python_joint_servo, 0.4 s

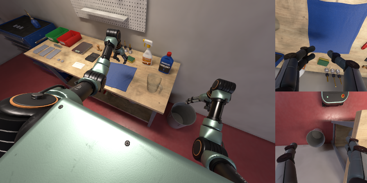R joints 25 0 85 0 -110 -90, 545 -238 1032, 0 0 -100, 0 100 0, 126, tips 0 -75 146, 12 74 147, -12 74 147. L joints 44 22 64 17 -99 -93, 643 426 1113, 17 3 -98, -13 99 0, 32, tips 0 25 146, 12 -24 147, -12 -24 147. Torso joints 915. Camera 118 30 1662, 48 23 -85, 43 -90 0
right.servo_j([0.444, 0.000, 1.479, -0.002, -1.922, -1.571])
right.gripper.move(0.126)
right.move_thumb(0.000, -0.075, 0.146)
right.move_index(0.012, 0.074, 0.147)
right.move_middle(-0.012, 0.074, 0.147)
left.servo_j([0.762, 0.385, 1.115, 0.297, -1.723, -1.615])
left.gripper.move(0.032)
left.move_thumb(0.000, 0.025, 0.146)
left.move_index(0.012, -0.024, 0.147)
left.move_middle(-0.012, -0.024, 0.147)
torso.move(0.915)

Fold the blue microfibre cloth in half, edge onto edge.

right.servo_j([0.444, 0.000, 1.481, -0.001, -1.923, -1.570])
left.servo_j([0.935, 0.251, 0.902, 0.148, -1.481, -1.593])
